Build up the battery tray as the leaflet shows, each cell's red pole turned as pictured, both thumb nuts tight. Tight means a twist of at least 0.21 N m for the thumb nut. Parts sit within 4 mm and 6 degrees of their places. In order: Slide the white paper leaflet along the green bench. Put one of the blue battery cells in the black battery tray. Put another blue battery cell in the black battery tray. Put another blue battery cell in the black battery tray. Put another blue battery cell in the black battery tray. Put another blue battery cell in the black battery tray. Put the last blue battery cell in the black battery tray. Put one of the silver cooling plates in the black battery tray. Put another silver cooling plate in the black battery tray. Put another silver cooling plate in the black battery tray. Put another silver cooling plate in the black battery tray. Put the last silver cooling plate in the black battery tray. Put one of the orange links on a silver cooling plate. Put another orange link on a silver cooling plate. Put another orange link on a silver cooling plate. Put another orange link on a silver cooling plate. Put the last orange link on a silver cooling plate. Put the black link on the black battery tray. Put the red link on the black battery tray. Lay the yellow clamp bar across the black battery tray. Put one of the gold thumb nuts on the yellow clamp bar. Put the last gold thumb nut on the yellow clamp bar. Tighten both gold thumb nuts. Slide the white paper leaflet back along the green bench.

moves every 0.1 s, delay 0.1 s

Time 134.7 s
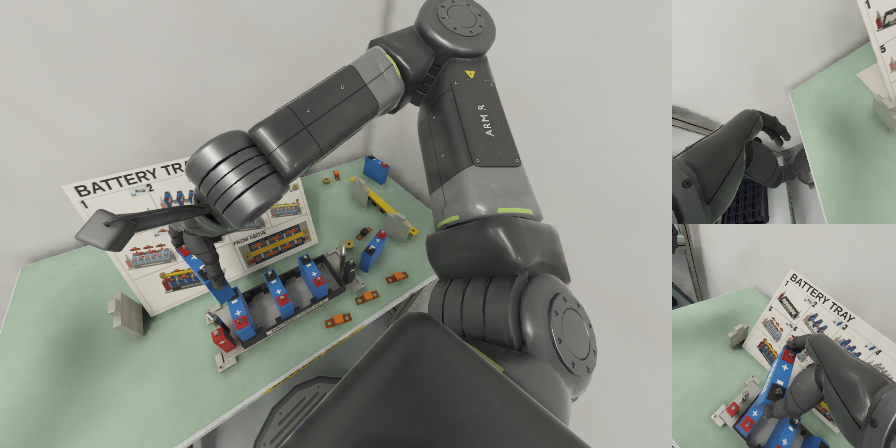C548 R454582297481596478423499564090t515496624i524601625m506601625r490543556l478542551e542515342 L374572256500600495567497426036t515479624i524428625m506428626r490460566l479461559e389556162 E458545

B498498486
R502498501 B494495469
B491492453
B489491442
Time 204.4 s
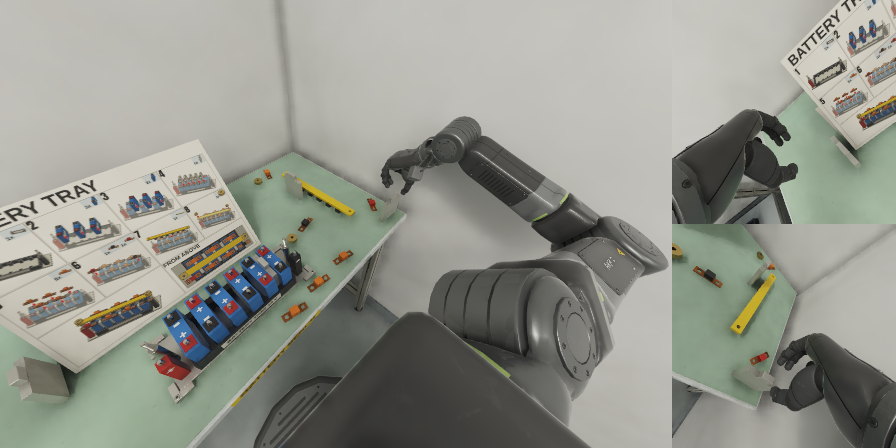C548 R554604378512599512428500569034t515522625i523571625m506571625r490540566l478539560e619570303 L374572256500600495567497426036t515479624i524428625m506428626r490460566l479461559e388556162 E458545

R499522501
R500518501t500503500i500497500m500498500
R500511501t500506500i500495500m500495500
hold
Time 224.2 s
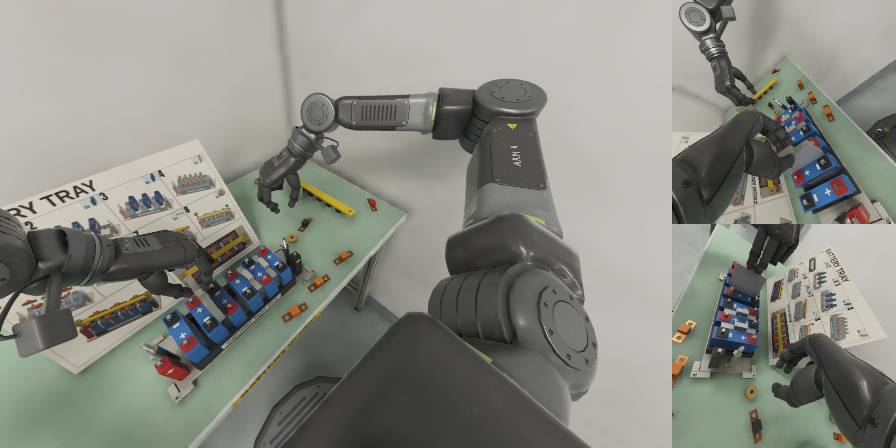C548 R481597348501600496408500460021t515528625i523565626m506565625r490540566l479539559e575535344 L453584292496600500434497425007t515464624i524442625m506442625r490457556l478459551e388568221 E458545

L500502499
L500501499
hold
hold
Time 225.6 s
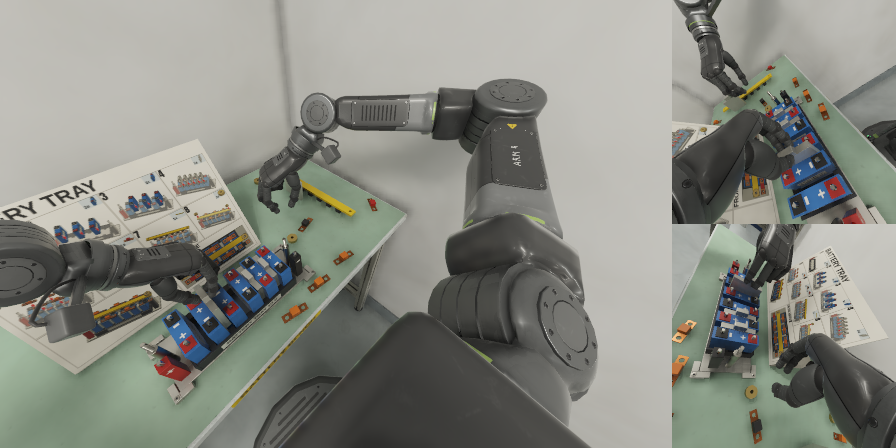C548 R481597348501600496408500460021t515528625i523565626m506565625r490540566l479539559e575535344 L452594294505600493434498425007t515464624i523442626m505442625r490457556l478459551e389574220 E458545

L499502500
L497500500
L497499501
L498500501501500501500
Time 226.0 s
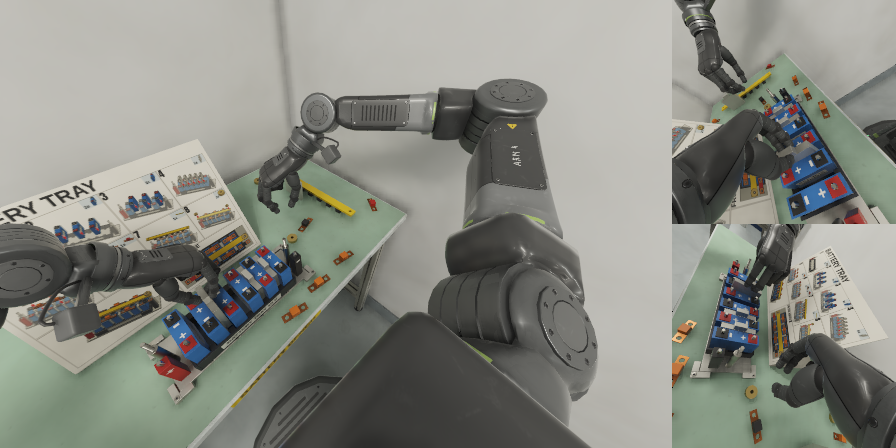C548 R481597348501600496408500460021t515528625i523565626m506565625r490540566l479539559e575535344 L451596294505600493434498425007t515464624i523442626m505442625r490457556l478459551e390575219 E458545

L499501500502500502500
L501502498503500503500
L502502496503500504500
L503502496503500504500
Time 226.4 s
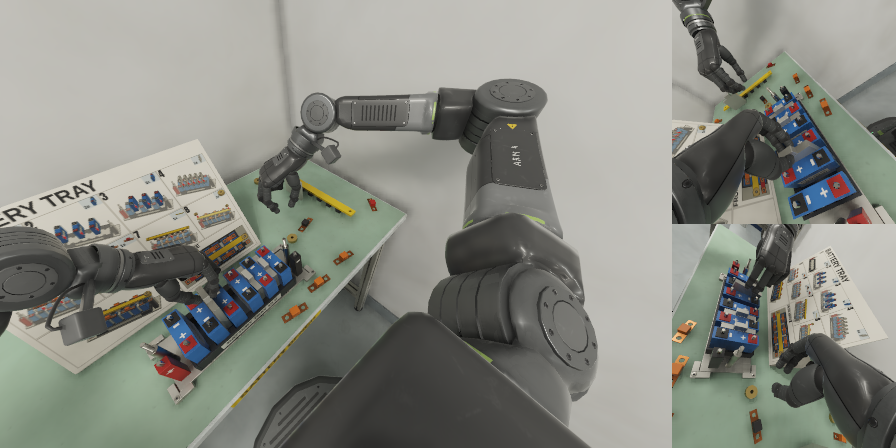C548 R481597348501600496408500460021t515528625i523565626m506565625r490540566l479539559e575535344 L451597295502600496434498425007t515464624i523442626m505442625r490457556l478459551e390575219 E458545

L503502496503500503500
L502501497
L500500498
hold
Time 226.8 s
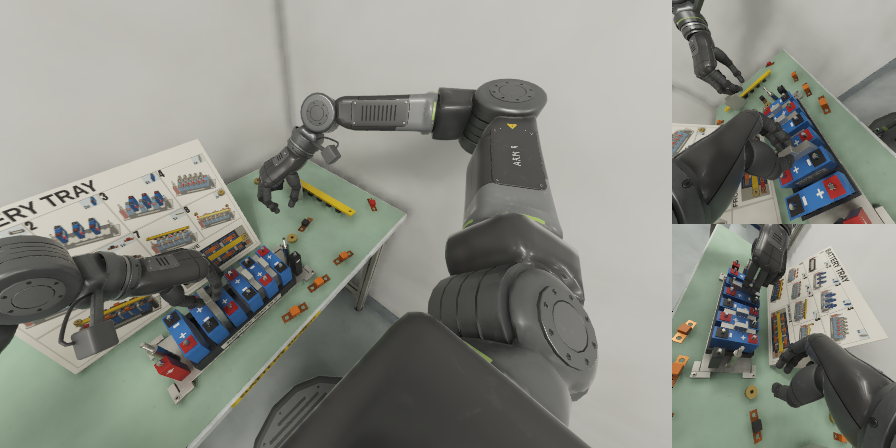C548 R481597348501600496408500460021t515528625i523565626m506565625r490540566l479539559e575535344 L452598294498600498434498425007t515464624i523442626m505442625r490457556l478459551e390576218 E458545

hold
hold
R508495508500498500500t500495500i500505500m501505501 L502502497502500502500
R517491519500497500500t500494500i500506500m501507501 L504506496503500504500
R526489530500495500500 L504509496502500504500
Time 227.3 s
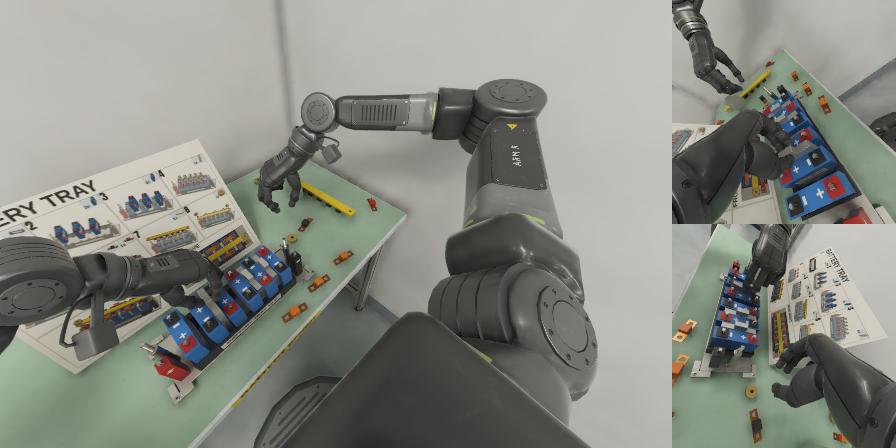C548 R482596350501600496409500459023t515528625i523566626m506566625r490540566l479539559e576535344 L452599293497600499434498425007t515464624i523442626m505442625r490457556l478459551e390576218 E458545

R531487535500494500500 L503508497501500502500
R530488535500493499500e504500498 L502505498501500501500
R527489532501494499500e501497499 L500503498t500486495i499508497m500507497
R520491523501495499500 L499501498t500495498i500502499m500502499
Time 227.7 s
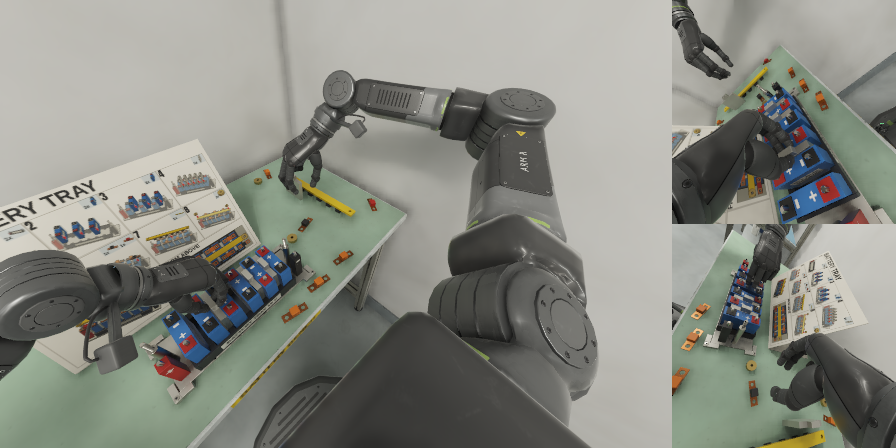C548 R494592364502600496412499452034t515523625i523571626m507572626r490540566l479539559e579537342 L453602293493600502434497425007t515465624i523443625m505443625r490457556l478459551e390577217 E458545

R515493516500496500500 L500500498t500501500i500499500m500499500
R508496508 L500499499i500498500m500498500
Lt500501500i500497500m500498500
R500498499 L500497499t500502500i500497500m500497500
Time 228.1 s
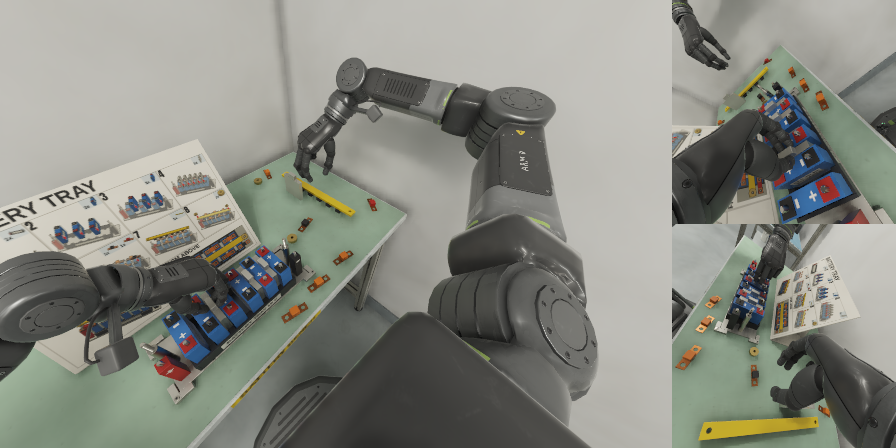C548 R501590372501600496415499447034t515523625i523571626m507572626r490540566l479539559e579537342 L453602293493600502434497425011t515467624i524442625m505441625r490457556l478459551e390577217 E458545

L500494498t500505500i500493500m500495500r500501501l500501501
L499484498r500501502l501502503
L495476497500501500500i500496500m501497500r500502506l501502505
L481476491500503500500i500499500m501498500r500501504l500501503
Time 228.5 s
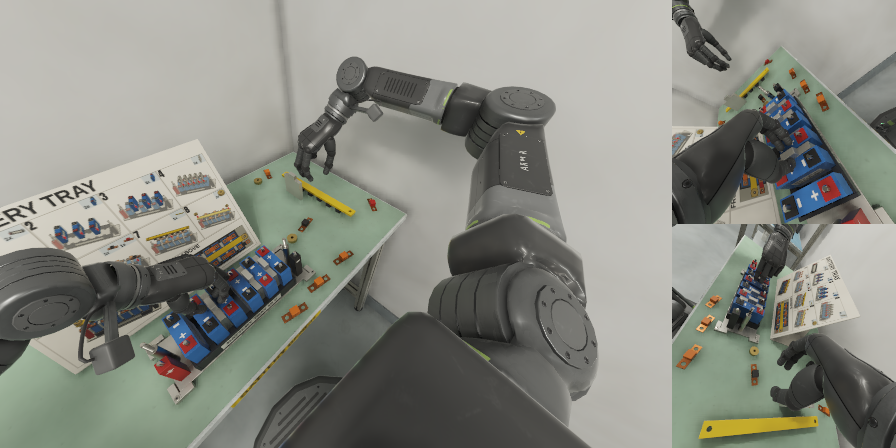C548 R501589372502600496415499447034t515523625i523571626m507572626r490540566l479539559e579537342 L453600292493600502434497425020t515471624i524435625m505437625r490458557l478460552e389576218 E458545

L465482485499506499500r500503504l500500502
L455488481499508499500r500502503l500500502
L453491480500509499500r500501503
L453494480499509500500r500500502e493492470
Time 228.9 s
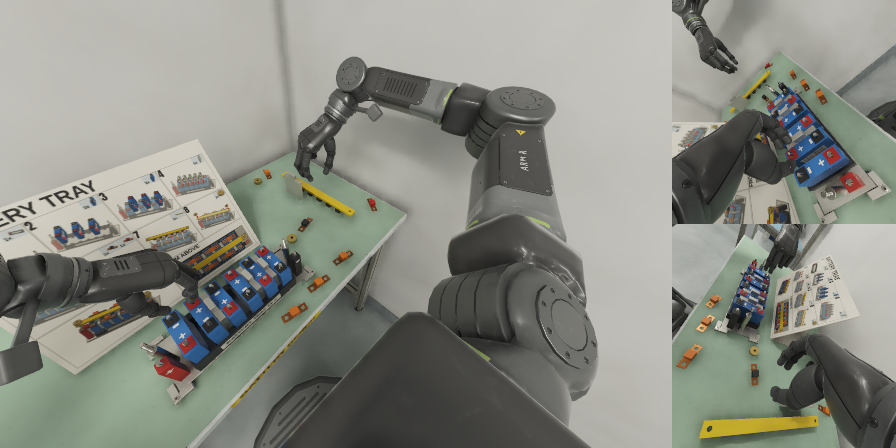C548 R501589372502600496415500447034t515523625i523571626m507572626r490540566l479539559e579537342 L441592288494600502429497430023t515472624i524434625m506435625r490461562l478461556e386572210 E458545

L453495481499508500500r500500502l501500502
L452495481499508500500r500500502
L452496481499509500500r500499501
L453496481499509500500r500499501l500500501
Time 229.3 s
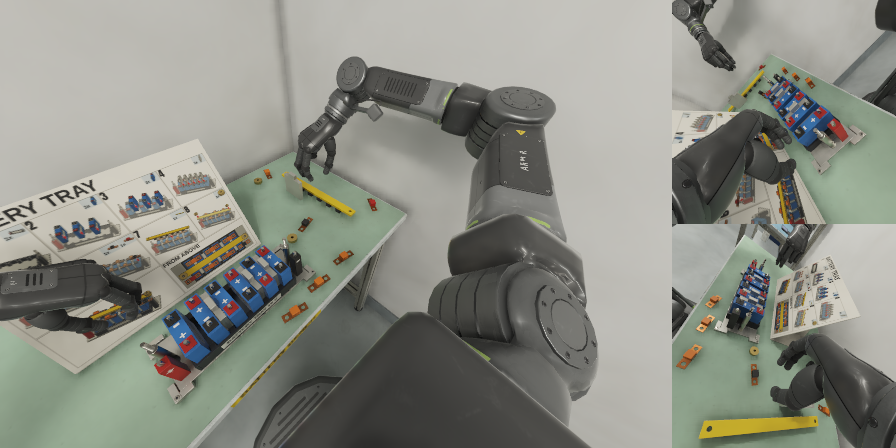C548 R501589372502600496415500447034t515523625i523571626m507572626r490540566l479539559e579537343 L420590280495600502421497439023t515472624i524434625m506435625r490461565l479461558e384569198 E458545

L452496481499508500500
L455496481499508500500
L461496483499507500500
L470496486499505500500
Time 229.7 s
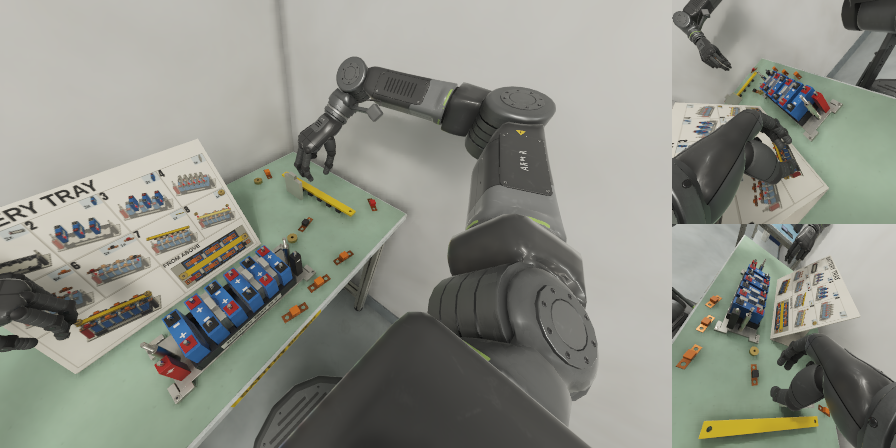C548 R501589372502600496415500447034t515523625i523571626m507572626r490540566l479539559e579537343 L401588272496600501414497449023t515472624i524434625m506435625r490460566l479461559e384567194 E458545

L480497491500504500500
L490498495
L497499498
hold
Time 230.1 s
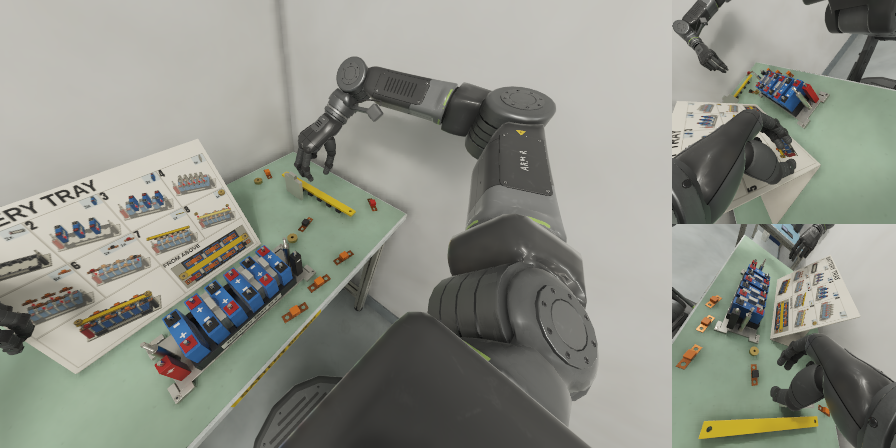C548 R501589372502600496415500447034t515523625i523571626m507572626r490540566l479539559e579537343 L391588268497600501411498455023t515472624i524434625m506435625r490460566l479461559e383566193 E458545

hold
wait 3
L501499500
hold
hold
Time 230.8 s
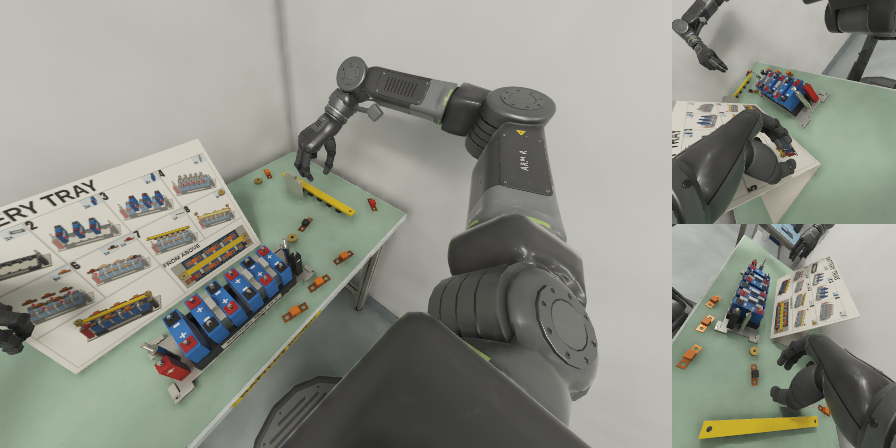C548 R501589372502600496415500447034t515523625i523571626m507572626r490540566l479539559e579537343 L391588269496600501411497455023t515472624i524434625m506435625r490460566l479461559e383566193 E458545

hold
B502497505
B508490519
B516481537
B522473551
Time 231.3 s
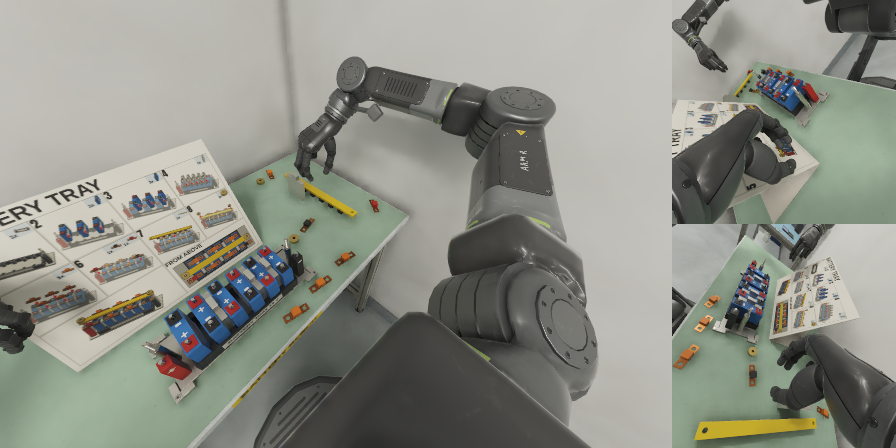C547 R501589372502600497415500447034t515523625i523571626m507572626r490540566l479539559e579537344 L391588269496600502411497455023t515472624i524434625m506435625r490460566l479461559e383566195 E458545

B525470555
B524472552
B518478541
L499499495500500500500 B509488523
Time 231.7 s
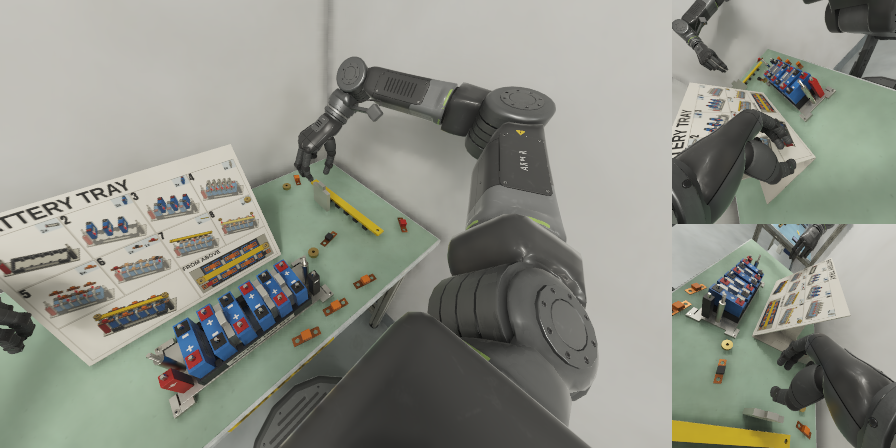C548 R501590372502600496415499447034t515523625i523571626m507572626r490540566l479539559e578537342 L391587268496600501411497455023t515472624i524434625m506435625r490460566l479461559e383566193 E458545

hold
L500498494
hold
hold
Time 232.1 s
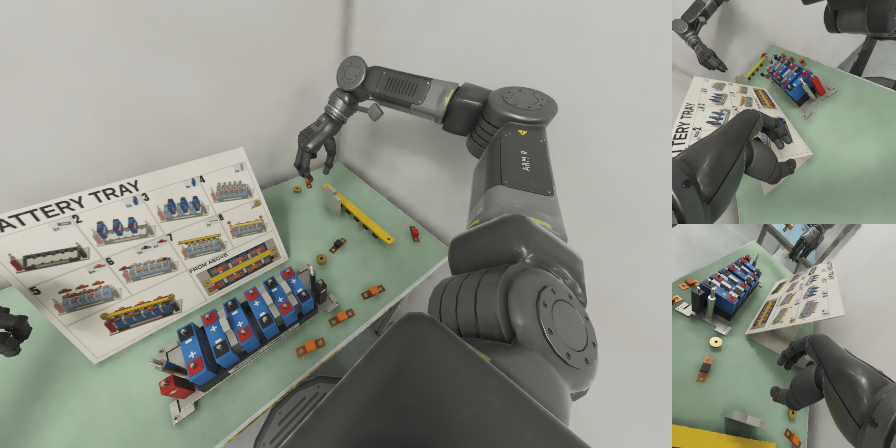C548 R501589371502600496415500447034t515523625i523571626m507572626r490540566l479539559e580537342 L391587268496600501411497455023t515472624i524434625m506435625r490460566l479461559e383566193 E458545

hold
hold
hold
hold
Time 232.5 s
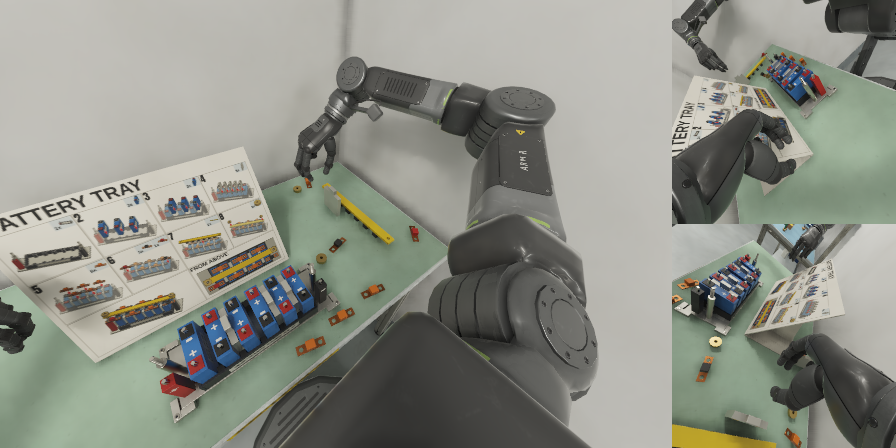C548 R501590372502600496415500447034t515523625i523571626m507572626r490540566l479539559e579537342 L391588269496600501411497455023t515472624i524434625m506435625r490460566l479461559e383566193 E458545

hold
hold
R508505509500498500500
R517512519500496500500
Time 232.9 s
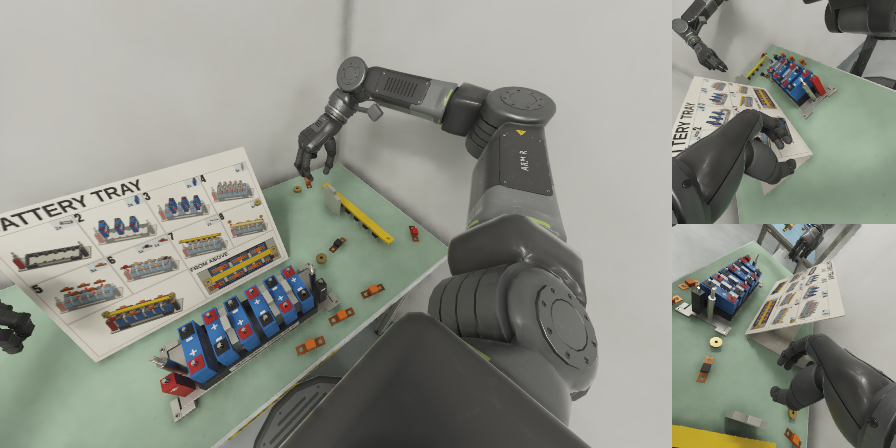C548 R501589372502600496415500447034t515523625i523571626m507572626r490540566l479539559e579537343 L391587269496600501411497455023t515472624i524434625m506435625r490460566l479461559e383566194 E458545

R522518526500495500500
R522521528500495500500
R515522520500496500500
R508520509
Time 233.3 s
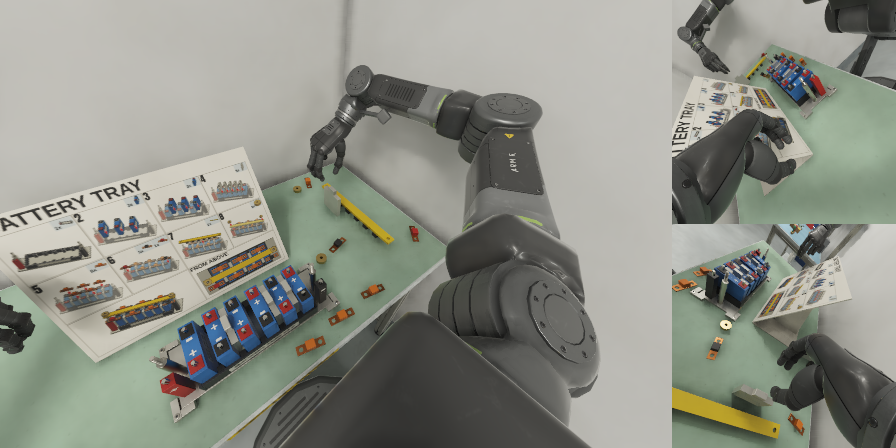C548 R509596382502600496419499442034t515523625i523571626m507572626r490540566l479539559e576540344 L391587269496600501411497455023t515472624i524434625m506435625r490460566l479461559e383566194 E458545

R502512501
R501505499501500500500
hold
hold
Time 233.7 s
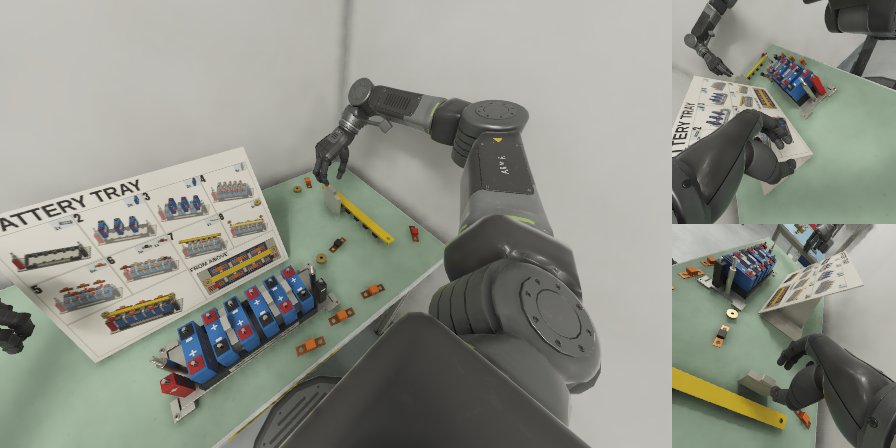C548 R511603385502600496420499440034t515523625i523571626m507572626r490540566l479539559e575543345 L391587269496600501411497455023t515472624i524434625m506435625r490460566l479461559e383566194 E458545

hold
R500509498e500500500
R500518497e499501500
R501521498500501500500e499505501
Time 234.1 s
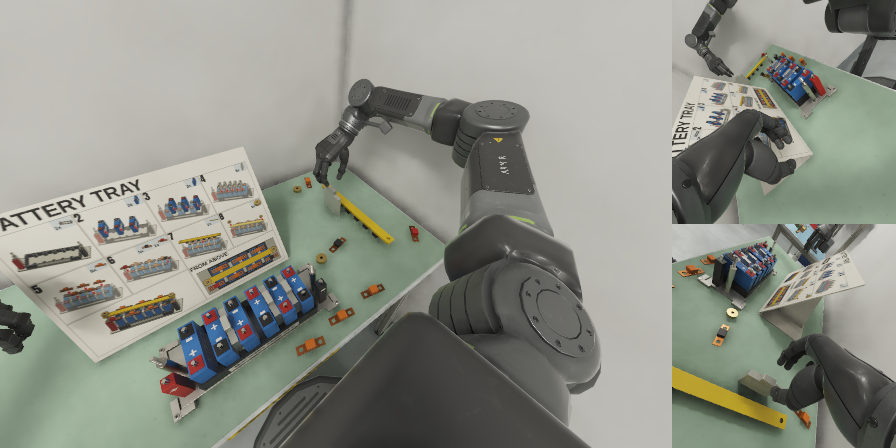C548 R511604384502600496420499440034t515523625i523571626m507572626r490540566l479539559e575543345 L391587269496600501411497455023t515472624i524434625m506435625r490460566l479461559e383566194 E458545

R500518499t500504500i500496500m500496500
R501513499t500506500i500494500m500494500
R500504499t500506500i500494500m500494500
Rt500506500i500494500m500494500
